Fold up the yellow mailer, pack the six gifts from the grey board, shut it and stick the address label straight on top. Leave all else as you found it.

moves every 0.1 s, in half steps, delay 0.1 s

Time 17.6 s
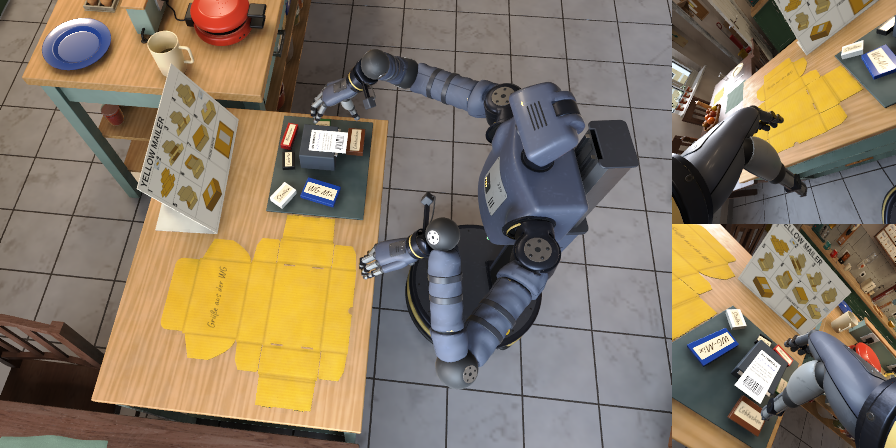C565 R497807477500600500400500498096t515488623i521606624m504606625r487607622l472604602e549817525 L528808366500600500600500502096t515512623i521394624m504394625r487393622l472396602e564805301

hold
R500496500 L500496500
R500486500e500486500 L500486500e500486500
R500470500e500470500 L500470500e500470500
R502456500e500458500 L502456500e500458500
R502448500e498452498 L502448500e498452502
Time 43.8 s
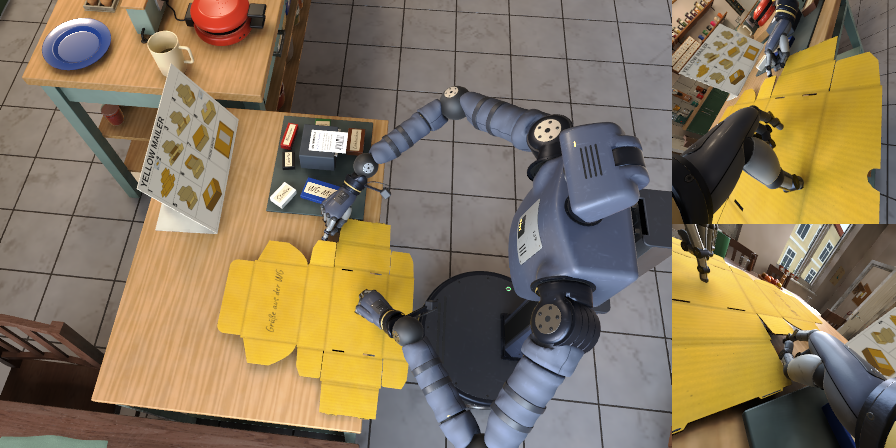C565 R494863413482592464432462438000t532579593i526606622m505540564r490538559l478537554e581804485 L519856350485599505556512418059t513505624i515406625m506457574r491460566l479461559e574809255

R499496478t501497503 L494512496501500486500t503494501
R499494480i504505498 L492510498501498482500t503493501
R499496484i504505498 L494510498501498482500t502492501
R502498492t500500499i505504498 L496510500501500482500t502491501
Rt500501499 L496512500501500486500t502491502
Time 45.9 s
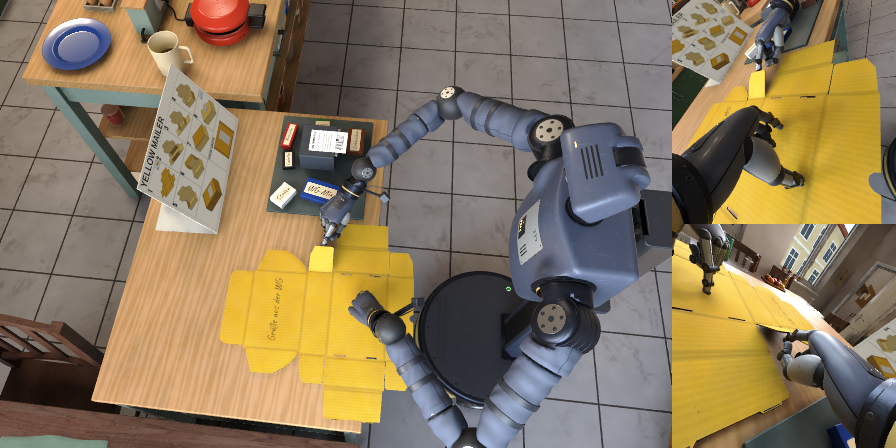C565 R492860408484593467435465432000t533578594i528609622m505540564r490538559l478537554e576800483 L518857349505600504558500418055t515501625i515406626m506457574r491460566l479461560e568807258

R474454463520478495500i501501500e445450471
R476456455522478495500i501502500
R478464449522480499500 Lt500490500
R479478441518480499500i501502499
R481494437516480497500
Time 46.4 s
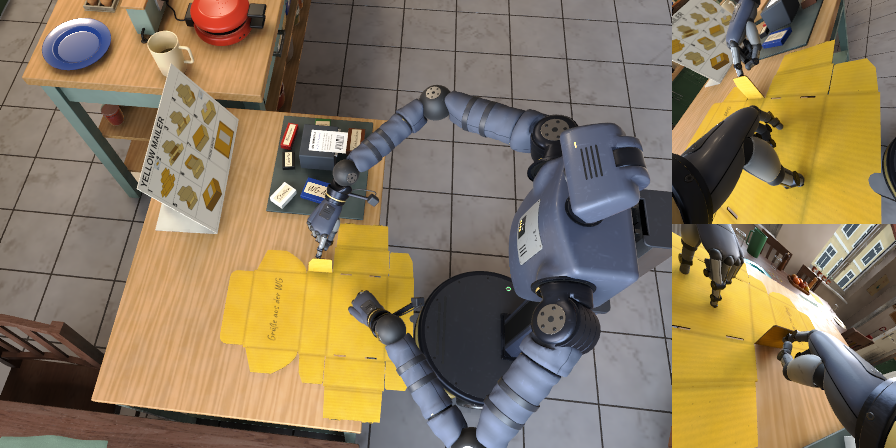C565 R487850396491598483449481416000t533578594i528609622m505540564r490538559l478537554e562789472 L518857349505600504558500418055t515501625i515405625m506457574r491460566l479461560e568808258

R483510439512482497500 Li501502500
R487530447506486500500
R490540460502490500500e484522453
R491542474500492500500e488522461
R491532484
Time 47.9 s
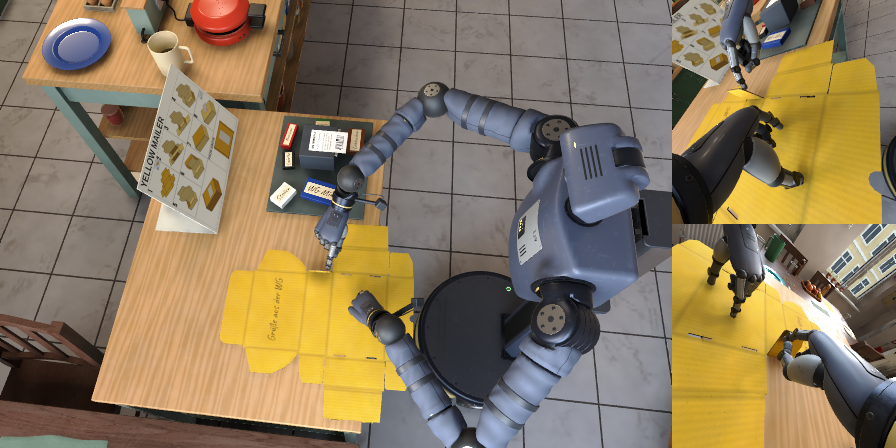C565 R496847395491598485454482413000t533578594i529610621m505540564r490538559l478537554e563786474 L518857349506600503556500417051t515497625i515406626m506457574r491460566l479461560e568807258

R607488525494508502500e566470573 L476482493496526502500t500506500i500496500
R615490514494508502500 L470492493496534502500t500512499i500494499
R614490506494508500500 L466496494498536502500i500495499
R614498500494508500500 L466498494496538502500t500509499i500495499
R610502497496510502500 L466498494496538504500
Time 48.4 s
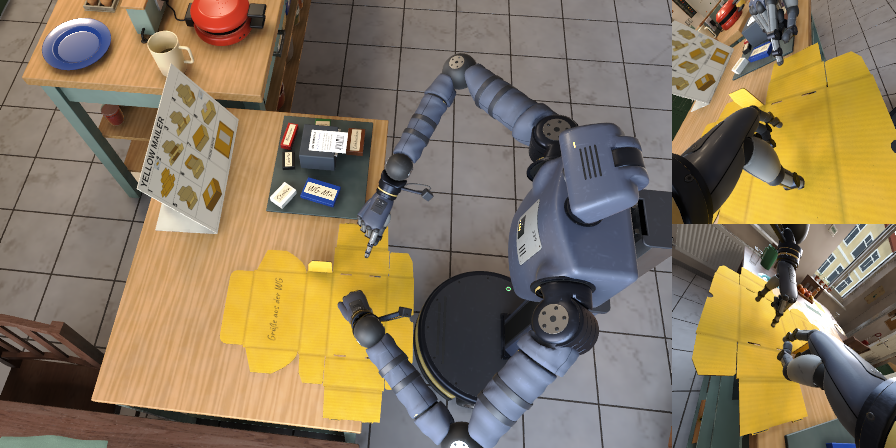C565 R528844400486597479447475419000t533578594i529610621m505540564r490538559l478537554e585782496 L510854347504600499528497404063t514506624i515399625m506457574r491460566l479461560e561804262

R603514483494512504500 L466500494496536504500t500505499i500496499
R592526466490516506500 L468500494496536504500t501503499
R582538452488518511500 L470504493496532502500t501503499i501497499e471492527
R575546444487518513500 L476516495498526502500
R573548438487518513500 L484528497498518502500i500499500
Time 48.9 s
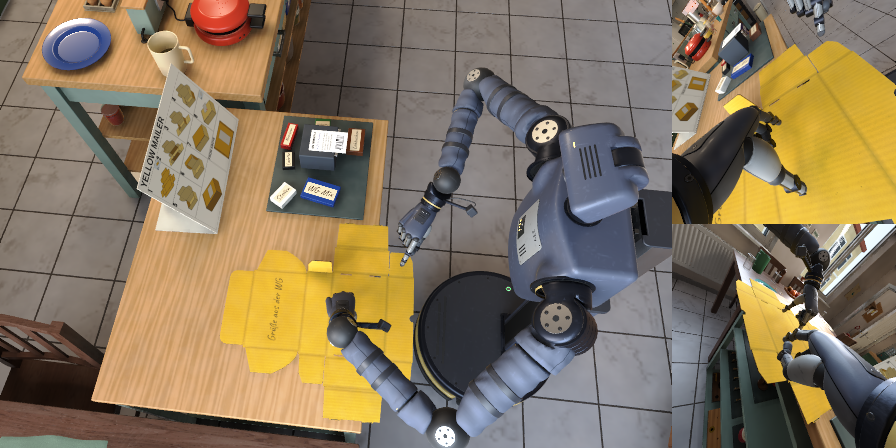C565 R550850392477594475439466428000t533578594i529610621m505540564r490538559l478537554e600799498 L502854346501600495500495400071t515512623i515395624m506457574r491460566l479461560e555803268

R575550436487520513500 L492532496
R563554441487520515500e585600442 L498528496
R540560448487516515500e577580442
R512566457489510513500 L500522500
R494568464491508512500 L498520500494500498500i501503501
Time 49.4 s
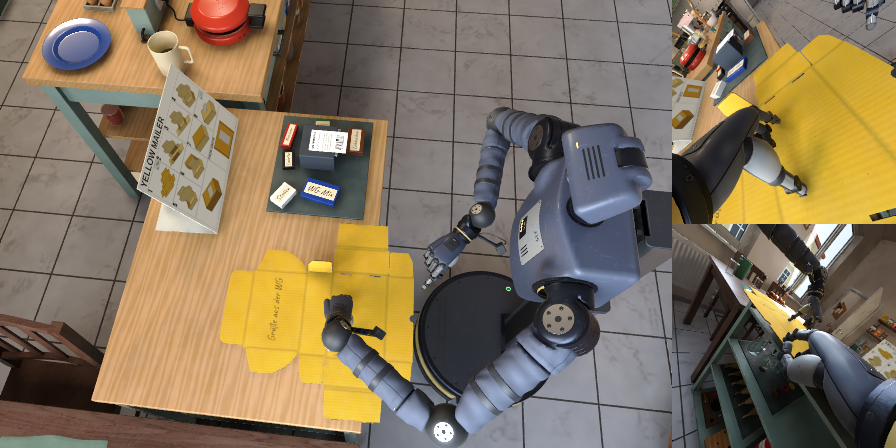C565 R565866375461586467434449445000t533578594i529610621m505540564r490538559l478537554e623830481 L501858345499600498495497400073t515513623i515392623m506457574r491460566l479461560e554805270

R481556471492506510500 L500520500i500504501
R467530476
R457502482 Lt499499500i500504502
R461474488500498500500 Li500505502
R468456492502492498500
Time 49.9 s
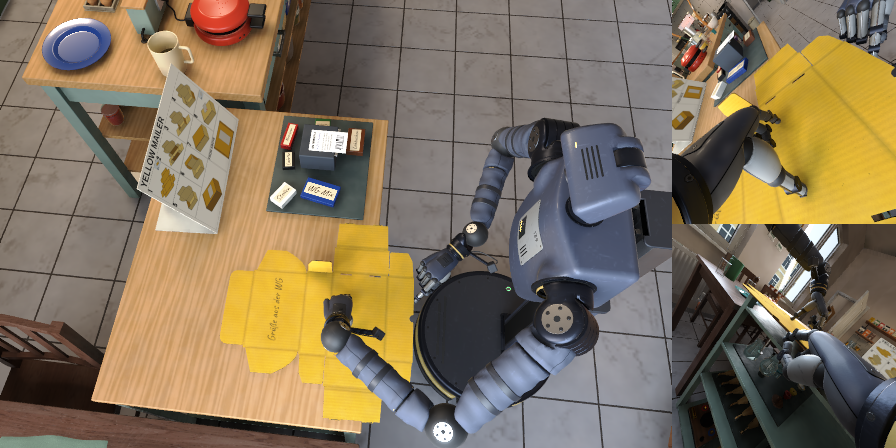C565 R558872369456583466435444449000t533578594i529610621m505540564r490538559l478537554e625836473 L500858345499600498494498400073t515513623i515392623m506457574r491460566l479461560e554805270

R464446494504484496500
R454442492508480492500i498504499 Li501506502
R444442493510476490500e365432523
R439446491513476487500i498506498 Li505507503
R436452493517480485500 Lt501499500i506508503
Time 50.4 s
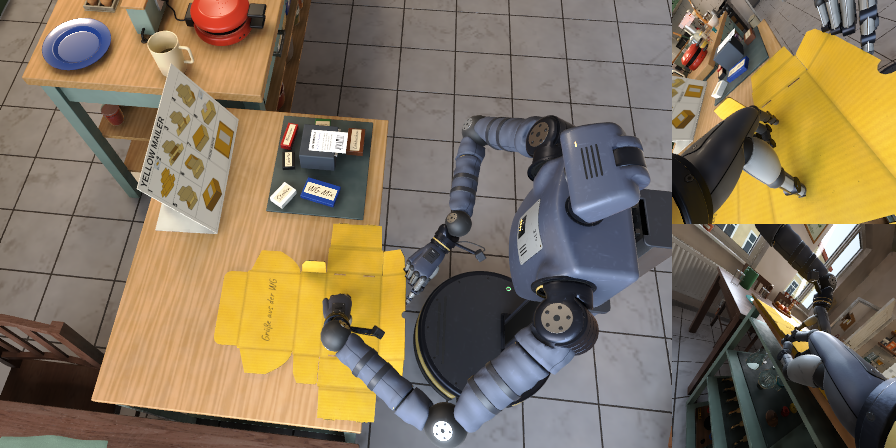C565 R547857366468588465443452433000t533578594i529605623m505540564r490537557l478537554e594823478 L500858346499600498495498400073t514513622i510392622m506457574r491460566l479461560e554805271

R432460495519486481500i499507497 Lt502499500i507508503
R424472498523494479500i498508497r500501502 Lt502499500i508509504
R422486502525498477500i497509497 Lt502499500i508510504
R424502506525500479500 Lt500500501i508512504
R436518505523502481500i496506498m500501500r500500501 Li508513504
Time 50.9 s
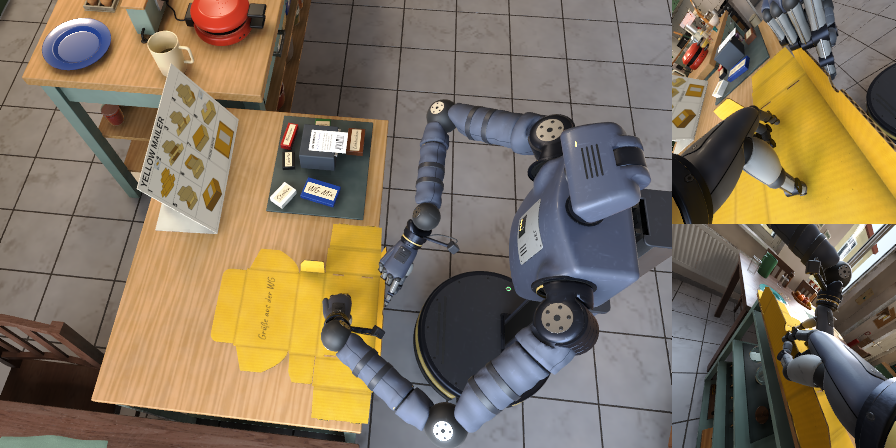C565 R531849366484597481443475422000t533578594i532611621m505540564r490538559l478537554e568801473 L500857346498600498496498400072t516511623i513393623m506457574r491460566l479461560e554805271

R456530504517504485500 Lt499501500i507514504
R474532505512504489500i494504498 Li507515505
R488518503i495501499
Rr500500499 Li507515504
hold
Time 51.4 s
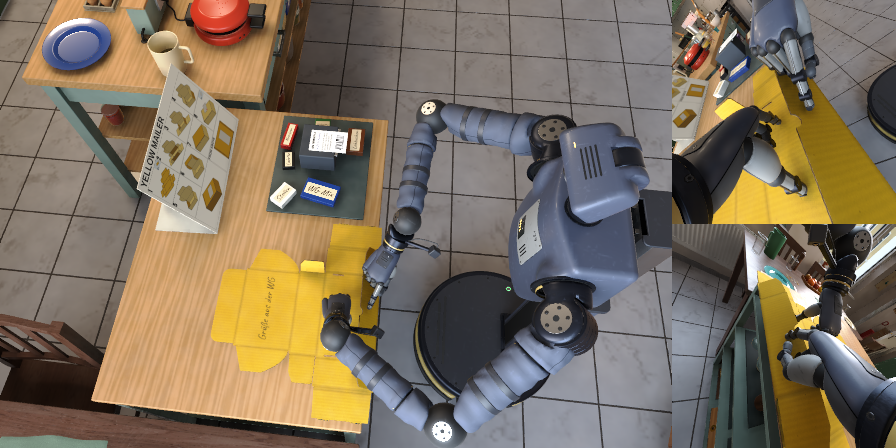C565 R525853367491599488441485421000t533578594i528618618m505540564r490538559l478537554e564798469 L499857346499600498496498400072t515512623i515395624m506457574r491460566l479461560e554805270

R502500506i498497502 L508522494
R516486509500502500500i498495502
R531478525496502502500i498494503e522492535
R542482548496504502500i498494503 Li505514504
R549490568496504502500i499494502
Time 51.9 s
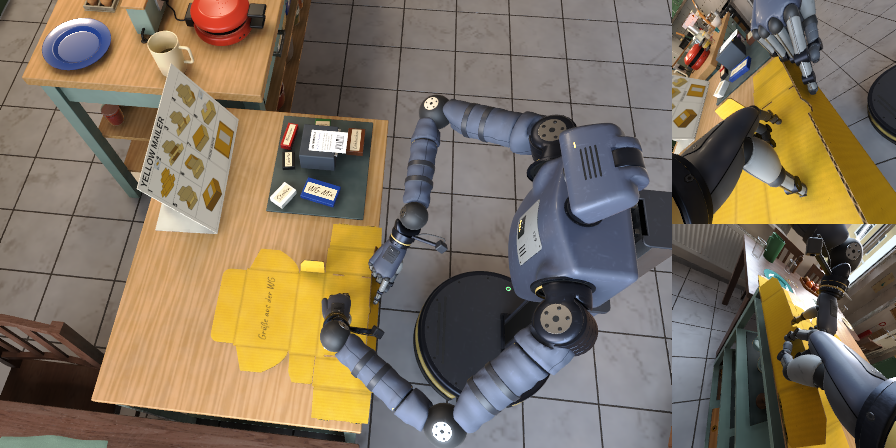C565 R530850370489598486441482421000t533578594i527614620m505540564r490538559l478537554e566797473 L499857346499600499496499400072t515512623i516394623m506457574r491460566l479461560e554805271

R552498574496506502500i501495502
R548506574i501498501
R541510570498504500500i501500500
R535512568i501501499 Li504514503
R527512569500502500500
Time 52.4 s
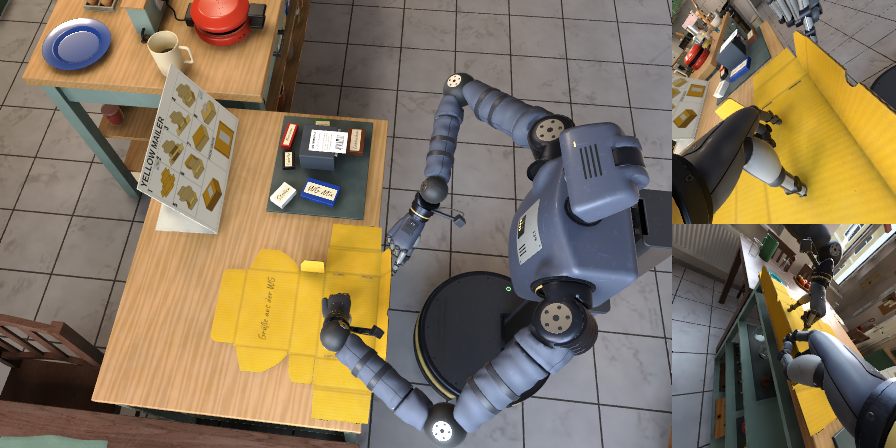C565 R544850391487598484438479425000t533578594i528609622m505540564r490538559l478537554e588795493 L499857346499600499496499400072t515513623i516395624m506457574r491460566l479461560e554805271

R521512565e558470541
R519512553500502500500e548472532 Li504514504
R514508537e535480520
Re518494509
hold
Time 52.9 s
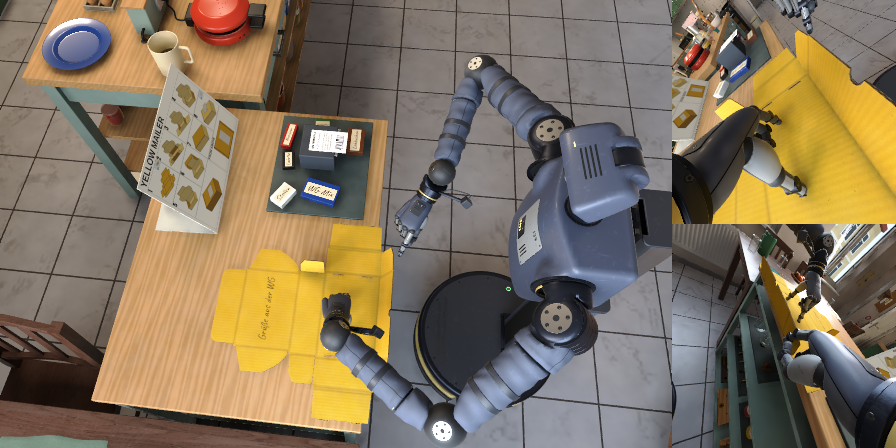C565 R548853403486598484437478425000t533578594i529609621m505540564r490538559l478537554e599790501 L499857346499600499496499400072t515513623i516395624m506457574r491460566l479461560e554805271

hold
R498500500
hold
Li503514503
hold
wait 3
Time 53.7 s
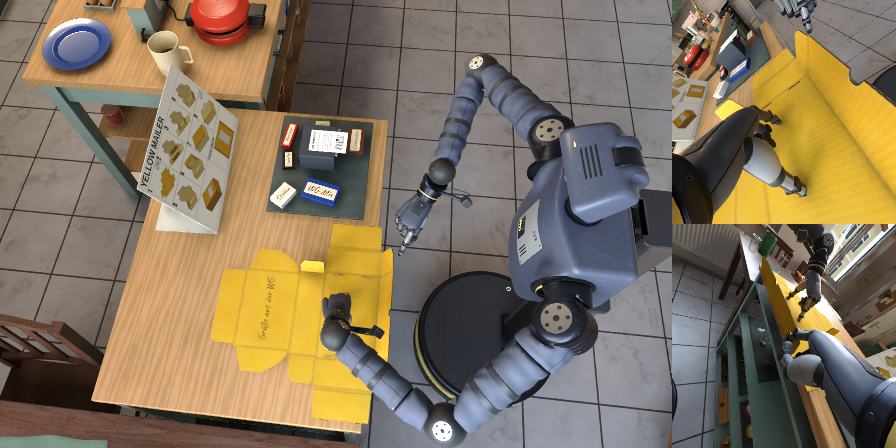C565 R548853403486598484437479425000t533578594i529609621m505540564r490538559l478537554e600790501 L500857346499600499495499400072t515513623i515395623m506457574r491460566l479461560e554805271

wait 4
R502502498 L510522494
R506502498 L516522493
R512500497 L522522491
R516500495 L530522491
R522500495 L532524490i506512504
R524500497 L532524490
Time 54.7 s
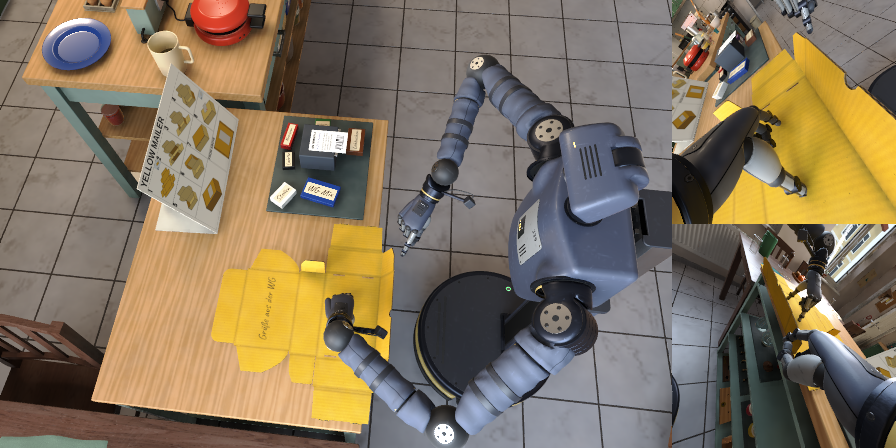C565 R551853403486598484437479425000t533578594i529609621m505540564r490538559l478537554e601791501 L503857346499600499496499400071t515513623i514397624m506457574r491460566l479461560e556805268

R520500497 L532524492
R518500497 L532524492
R514500497 L528524493i507512503
R510500498 L522524493
R504502498 L512524493
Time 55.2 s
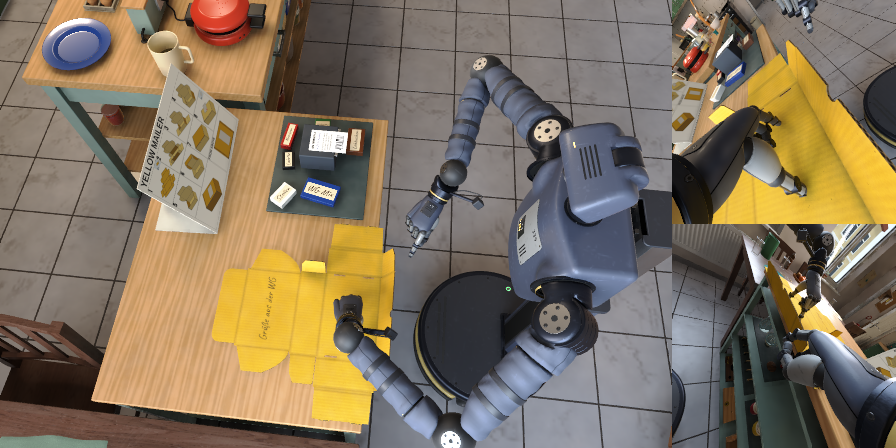C565 R556853402486598484437479425000t533578594i529609621m505540564r490538559l478537554e604792502 L508857345498600499496499400071t515513623i514396624m506457574r491460566l479461560e559805265

L504522496
hold
hold
L506524494
hold
hold
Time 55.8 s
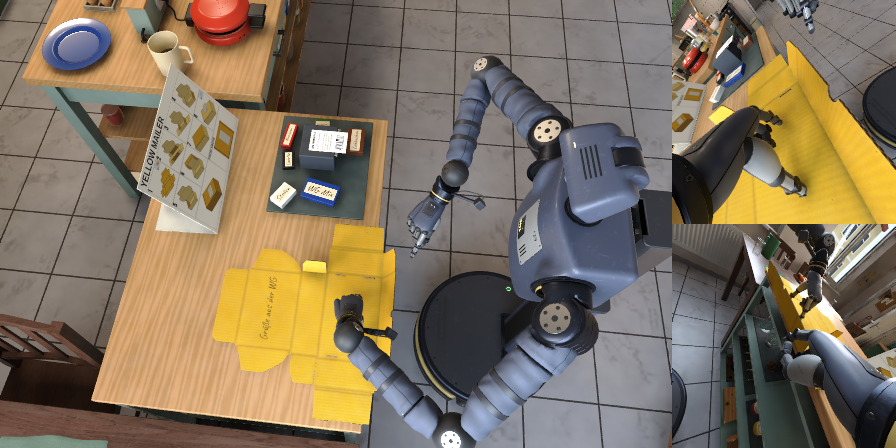C565 R557853402486598484437479425000t533578594i529609621m505540564r490538559l478537554e604792502 L507857345499600499495499400071t515513623i517397624m506457574r491460566l479461560e558805266

hold
Li503512503
hold
hold
Li502512503
hold
hold
hold
hold
Li502512503
hold
hold
hold
hold
hold
hold
hold
hold
Li502512503
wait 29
Li501511502
hold
hold
L506510494
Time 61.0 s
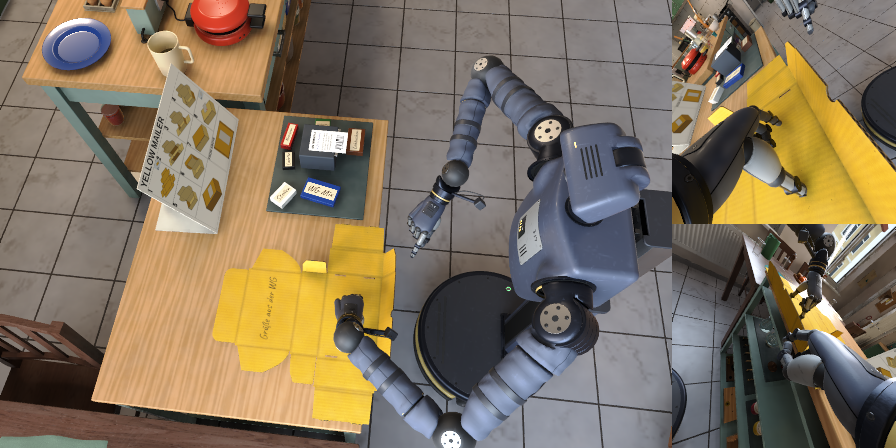C565 R557853402486598484437479425000t533578594i529609621m505540564r490538559l478537554e604792502 L508857345499600499495499400071t515513623i515397624m506457574r491460566l479461560e558805266

L508494492i502512503
L521486489494502498500i503511503
L539490486498504500500
L553496485502506500500i499492499
L555498485504506500500i498488497
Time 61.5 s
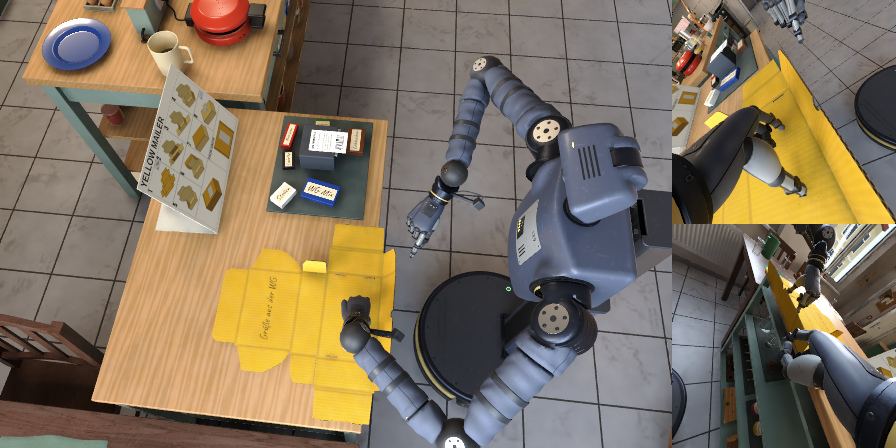C565 R557853402486598484437479425000t533578594i529609621m505540564r490538559l478537554e604792502 L515855343500600498492498400067t515513623i517405627m506457574r491460566l479461560e562803261

L548502490504504500500i499489497
L536504494
L530504497
L526502497e509490488
L524500497
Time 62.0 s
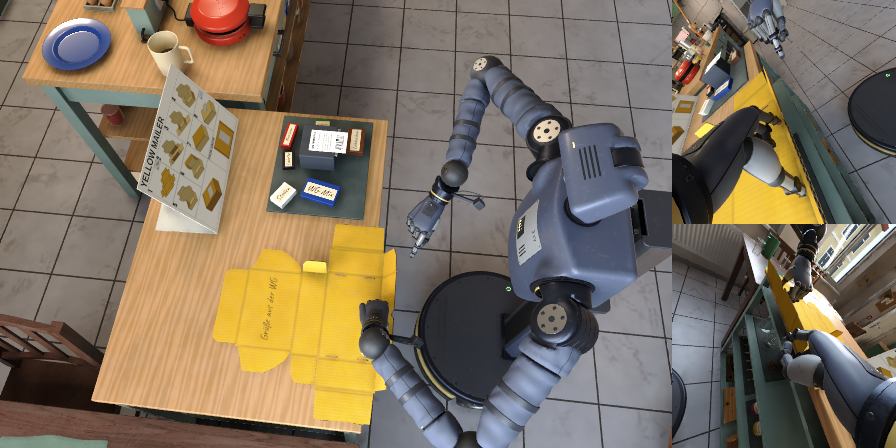C565 R557853402486598484437479425000t533578594i529609621m505540564r490538559l478537554e604792502 L525856341499600499490499401072t514513623i515395624m506457574r491460566l479461560e567803256

L522500497
R497502484498500502500 L504498500498500498500
R494504462494500504500 L474492505492498500500
R487508443490500506500 L440490509492496500500
R483510429488502511500 L416492510
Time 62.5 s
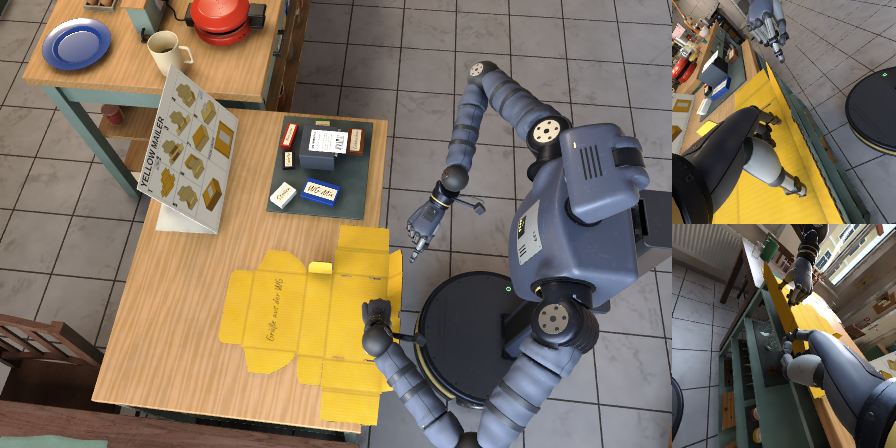C565 R555854395484597480438474426000t533578594i529609621m505540564r490538559l478537554e600798498 L522854341500600495491495400072t515513623i516394624m506457574r491460566l479461560e564802257

R484508421488502511500e464566450 L406494508498500500500
R488506418488500511500 L406496510
R486506419488500511500 L426506508
R484508423486502511500 L454520506
R487508431488502511500 L478528503
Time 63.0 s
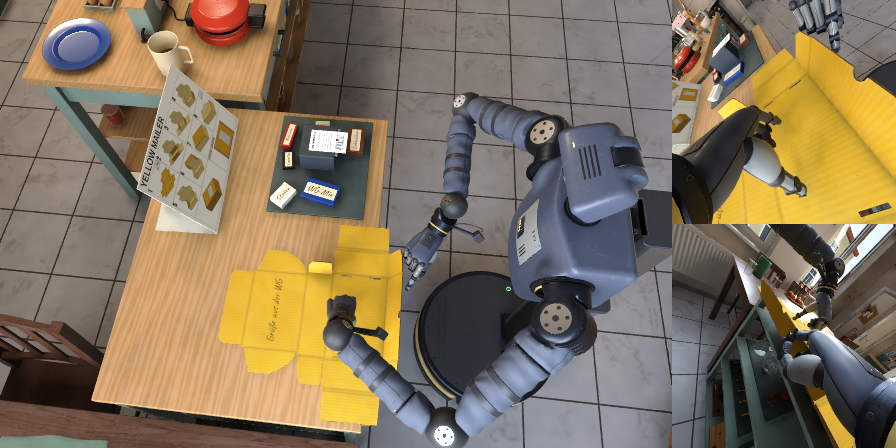C565 R550856373475592470440461430000t533578594i529609621m505540564r490538559l478537554e592816484 L501855344500600495491495401072t515513623i516394624m506457574r491460566l479461560e554804270

R491508438490500510500 L494532502
R496506460492500506500 L502526500
R497504484e495510488
Re494498500 Li499501500
hold
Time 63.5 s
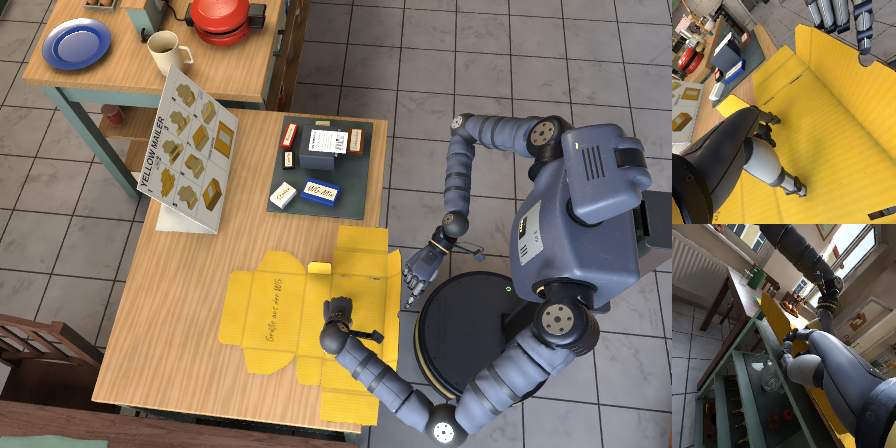C565 R550857363470589466442454433000t533578594i529609621m505540564r490538559l478537554e592823476 L500857344499600498491498400073t515513623i515393623m506457574r491460566l479461560e554805271

hold
hold
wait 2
Li501499500
hold
hold
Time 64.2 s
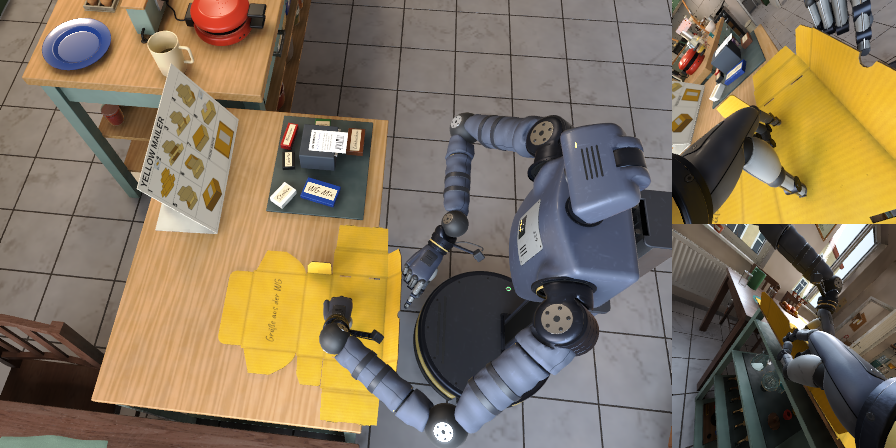C565 R550857364470589465442454433000t533578594i529609621m505540564r490538559l478537554e591823477 L500857344499600498491498400072t515513623i515395624m506457574r491460566l479461560e554805270

hold
R480490503502498498500
R462480506504498498500 Lt501499500
R452476504506496496500
R450478502510494492500 Li500501500
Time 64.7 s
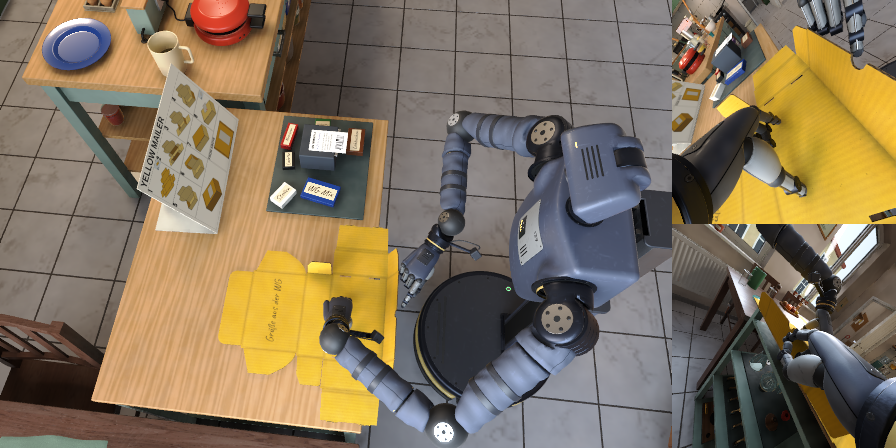C565 R546854364471590466442456432000t533578594i529609621m505540564r490538559l478537554e588820477 L500857344499600498491498400072t515512623i515394624m506457574r491460566l479461560e554805270

R448478500513494487500l501501501
R446482501517496485500
R444490501517498485500 Li500502501
R444498503519498485500e439436475 Lt499500500
R446506505517500485500i499500500e449444474
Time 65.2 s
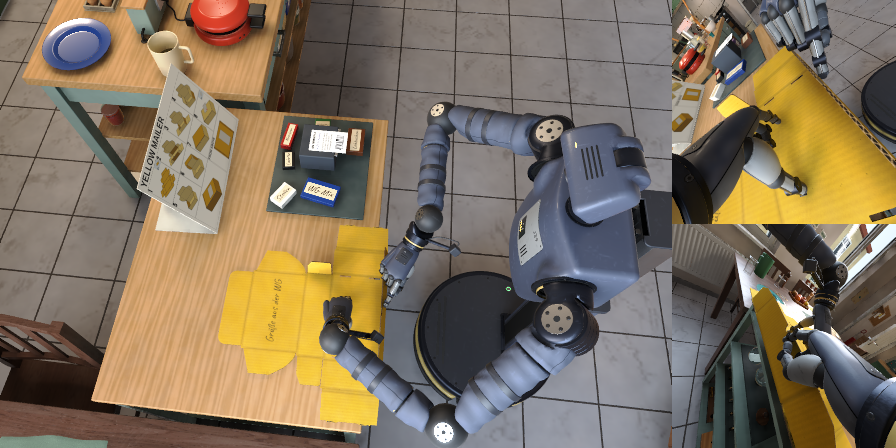C565 R532850364483596479441473424000t533578594i530608621m505540564r490538559l479538555e568802472 L500858344499600498491498400072t516512623i515393623m506457574r491460566l479461560e554805270

R450512506513502487500e463458476
R462520506510502492500 Li500502501
R476524503508502496500i497502500 Lt500499500
R486522503 Lt501497500
Lt501499500i502503501
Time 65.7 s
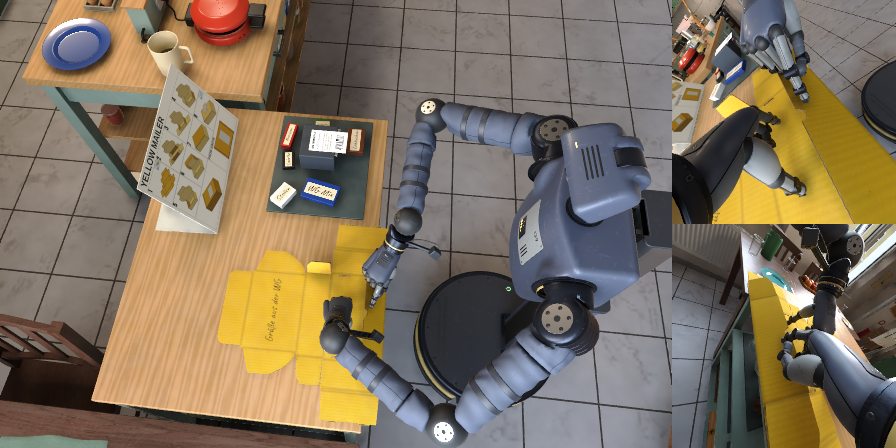C565 R525851365490599487440483422000t533578594i531607622m505540564r490538559l479538555e562796468 L500857344499600498492498400071t515511623i513394623m506457574r491460566l479461560e554805271

Ri496504499 Lt500501500
R492518502i495505499 Lt500501501i503502501
R504506504504504496500 Lt500501501i503503502
R520494509502504498500i494506499 Lt500501500
R536490530500504500500i494504499 Li503503502
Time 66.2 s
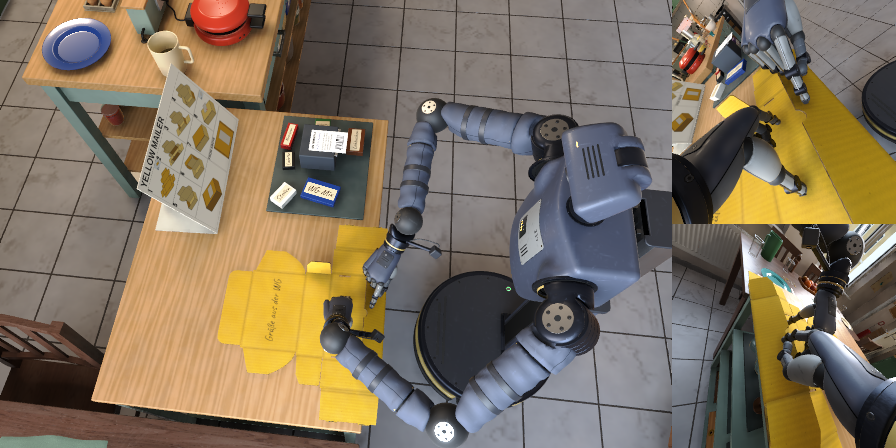C565 R526851366490599486440483422000t533578594i530610622m505540564r490538559l479538555e563796469 L500857344499600498492498400072t515512623i514394623m506457574r491460566l479461560e554805270

R549490554498504502500i496501499
R551496570498506502500i498497501
R550502574498506502500i499499500 Li502504502
R541508572498504502500i499499500
R535512570498504500500e567486559 Li502504502
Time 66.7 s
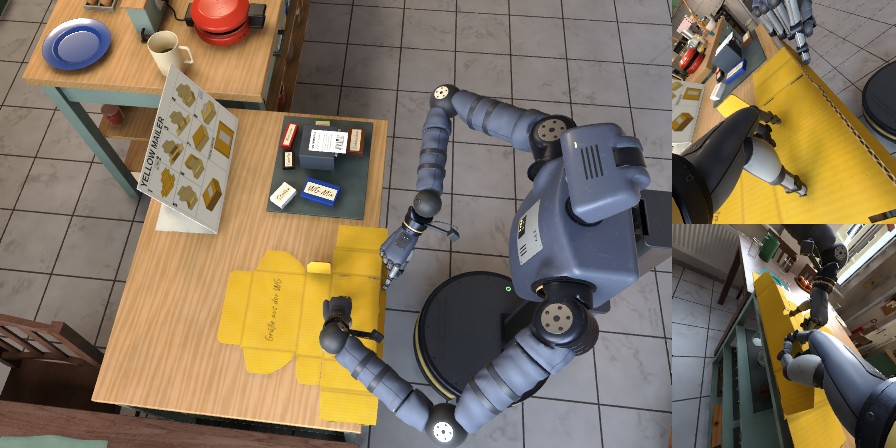C565 R539849381486598484438479424000t533578594i526612621m505540564r490538559l479538555e579797487 L500858344499600498492498400072t515512623i515394623m506457574r491460566l479461560e554805270

R529514571i500500499e563478553 Lt499500500
R525514569i500499500e564478549
R521514561500502498500i501499500e558480539
R514512549i503498501e548480532 Li502505502
R507508528e527488517
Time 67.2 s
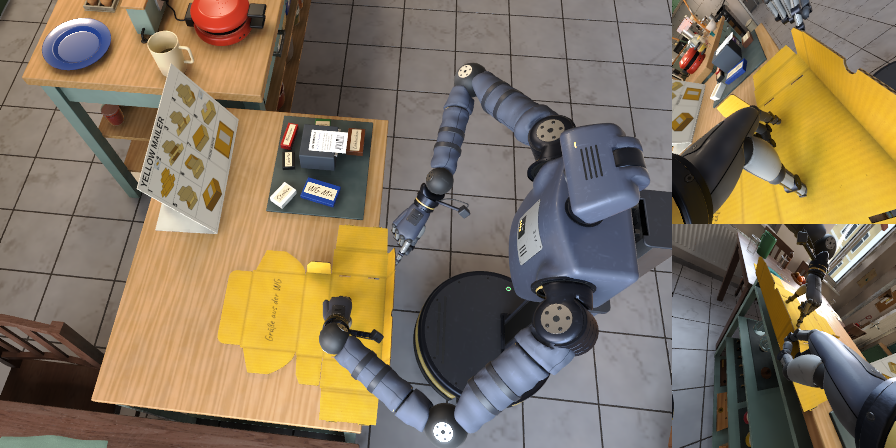C565 R546852398486598484436479426000t533578594i526611621m505540564r490538559l479538555e595792499 L500857344499600498492498400073t515513623i515394623m506457574r491460566l479461560e554805270

Re508496506
hold
R498502500
R494502502502500502500
R478502507504500506500 Lt500499500
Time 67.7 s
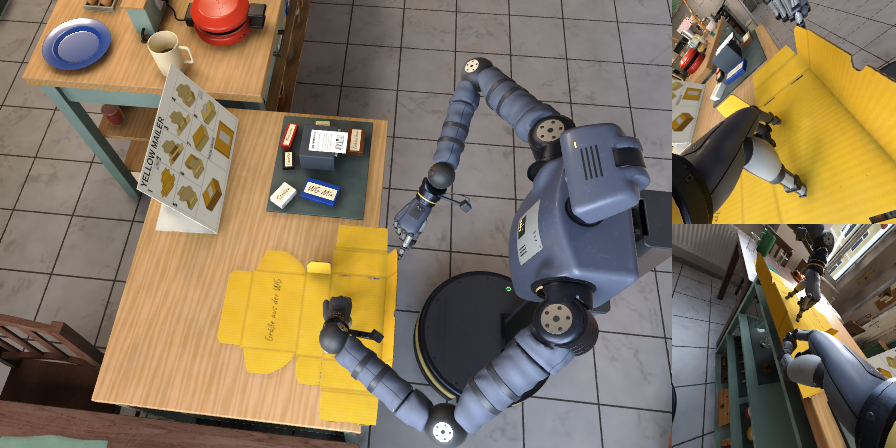C565 R547853400486598484436479426000t533578594i529610621m505540564r490538559l479538555e596791499 L500858344499600498492498400073t515513623i515394624m506457574r491460566l479461560e554805270

R460502510506498508500
R444502507504492504500
R432502501500488498500
R427502489496482492500
R433504479493480488500i499501500e416430464 Li502505502
